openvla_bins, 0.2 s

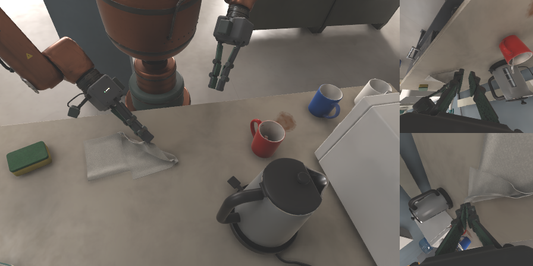R -149 7 666, 63 70 34, -52 5 85, 1. L 52 -150 724, -28 93 21, 74 35 -57, 17. Camera 643, 8 -59 -81

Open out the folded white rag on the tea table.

134 116 138 91 81 95 0 128 128 128 128 128 128 32
